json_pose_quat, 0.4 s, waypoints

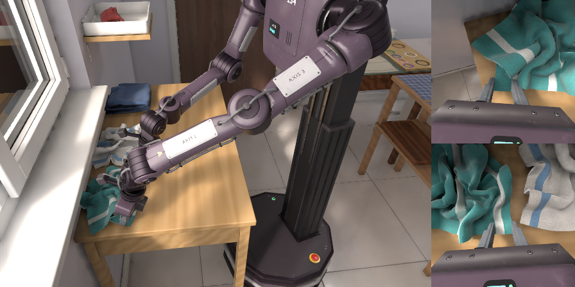R 572 -102 782, 30 -8 -95, -26 -97 0, 34. L 656 83 781, 25 -18 -95, -57 -82 0, 34. Base. Camera 633 753 1577, -29 -72 -64, -93 37 0
{"right": {"position": [0.572, -0.102, 0.782], "rotation": [0.019, 0.979, -0.128, 0.156], "gripper": 0.034}, "left": {"position": [0.656, 0.083, 0.781], "rotation": [0.048, 0.942, -0.296, 0.150], "gripper": 0.034}, "base": [0.000, 0.000, 0.000]}

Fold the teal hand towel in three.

{"right": {"position": [0.573, -0.100, 0.780], "rotation": [0.017, 0.979, -0.129, 0.157]}, "left": {"position": [0.650, 0.083, 0.781], "rotation": [0.046, 0.942, -0.295, 0.151]}}
